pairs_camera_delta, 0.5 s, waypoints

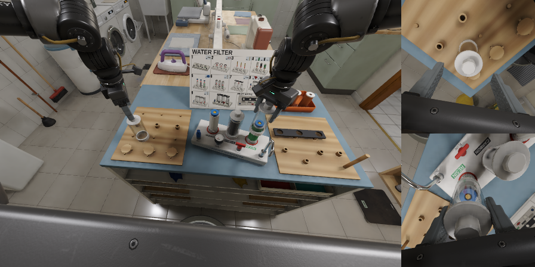R 232 -71 526, 0 60 80, -64 -61 46, 56. L -279 -93 561, 0 60 80, 42 73 -54, 77. Camera 1466, 0 -60 -80

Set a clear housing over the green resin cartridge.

R: position x=+0 y=+25 z=+33 rotation rx=+0.1 ry=+0.0 rz=+0.0 grip=-10
